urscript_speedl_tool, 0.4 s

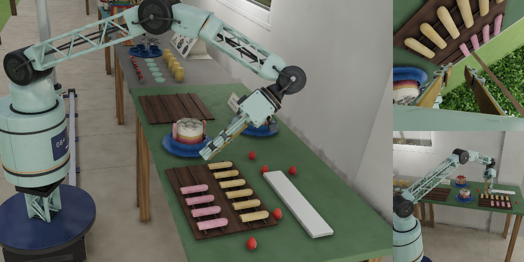R 84 628 1034, -70 67 -23, -22 -52 -83, 42. Base. Camera 743, 3 47 88, 100 -7 0

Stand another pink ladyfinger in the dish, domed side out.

speedl(in_tool([0.043, 0.039, 0.039, -0.04, -0.06, -0.65]), a=5)
rq_move(196)
set_base([0.000, 0.000, 0.000])
